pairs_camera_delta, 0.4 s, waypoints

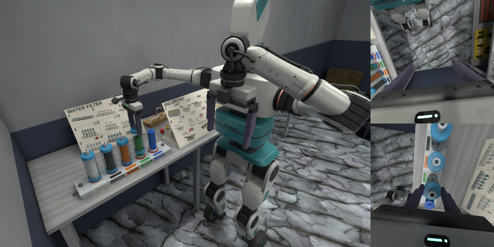R -257 37 1024, 3 88 48, -67 -34 66, 56. L 133 36 616, 2 88 48, 66 34 -67, 128. Base. Camera 1516, -2 -88 -48

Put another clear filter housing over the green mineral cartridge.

R: position x=+0 y=+15 z=+8 rotation rx=+0.4 ry=+0.6 rz=+0.2 grip=-10 | L: position x=+0 y=+0 z=+0 | base forward=+0 left=+0 turn_left=+0.0
